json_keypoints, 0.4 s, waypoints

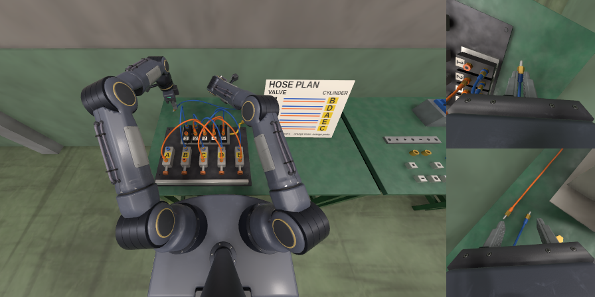R 726 -74 96, 43 -47 -77, -74 -68 0, 62. L 640 259 133, 1 -4 -100, 96 28 0, 10. Base. Head 0 60. Camera 42 1 715, 50 0 -87, 0 -100 0
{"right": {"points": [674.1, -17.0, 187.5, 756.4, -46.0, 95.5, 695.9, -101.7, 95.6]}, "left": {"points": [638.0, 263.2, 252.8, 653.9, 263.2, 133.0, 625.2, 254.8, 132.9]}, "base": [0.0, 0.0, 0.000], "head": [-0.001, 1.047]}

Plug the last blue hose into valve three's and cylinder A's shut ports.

{"right": {"points": [682.1, -33.3, 160.8, 752.5, -69.4, 66.0, 709.1, -108.1, 66.3]}, "left": {"points": [637.9, 263.4, 252.9, 649.1, 261.9, 133.0, 629.9, 256.2, 133.0]}, "base": [0.0, -0.1, 0.000]}
